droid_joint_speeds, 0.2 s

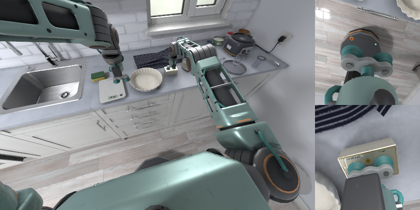R joints 102 4 -14 38 -22 -51 16, 772 -310 34, 20 -1 -98, -4 -100 0, 0. L joints 147 -4 35 94 26 -53 10, 527 46 221, 0 0 -100, 0 -100 0, 40. Torso joints 697. Camera 118 -19 576, 53 -15 -83, -27 -96 0

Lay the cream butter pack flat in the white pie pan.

[0.30, -0.10, -0.04, 0.30, -0.03, 0.00, 0.04, 1.00, 0.02, 0.02, 0.01, 0.04, 0.00, 0.02, 0.01, 0.00, 0.000]
